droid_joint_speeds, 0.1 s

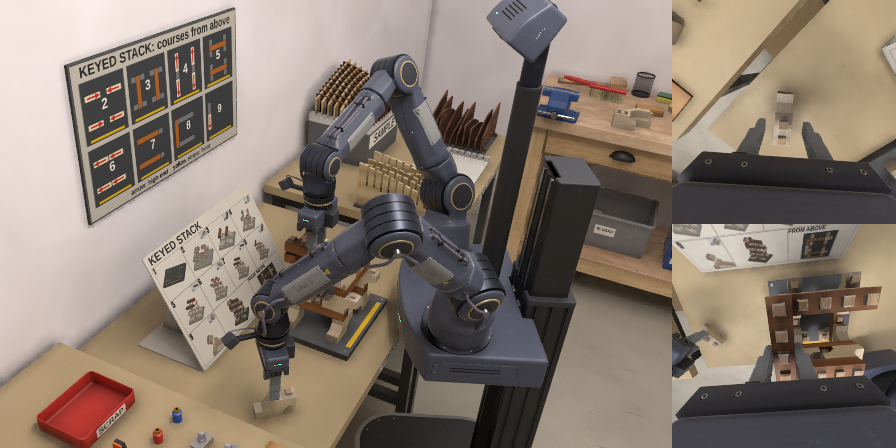R joints -29 34 16 95 -25 68 81, 388 32 261, -1 0 -100, -41 -91 0, 29. L joints 20 38 11 102 -40 44 37, 463 287 83, 0 0 -100, 31 -95 0, 52. Torso joints 536. Base. Camera 370 1317 1105, -2 -86 -52, -100 -2 6

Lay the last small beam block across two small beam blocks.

[0.00, 0.01, 0.00, 0.03, 0.00, -0.03, 0.02, 1.00, 0.00, 0.00, 0.00, 0.00, 0.00, 0.00, 0.00, 0.53, 0.000, 0.000, 0.000, 0.00]
